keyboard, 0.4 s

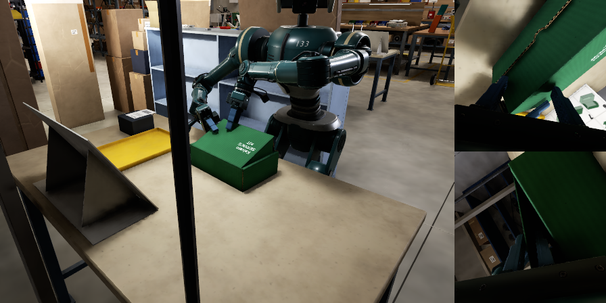R -43 417 1022, 38 14 -92, 23 94 24, 19. L 12 405 1048, -31 90 -31, -21 -39 -90, 74. Base. Camera 527, 0 43 90, 100 1 0

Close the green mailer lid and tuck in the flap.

R> a4 f1 w4 x1 L> x1
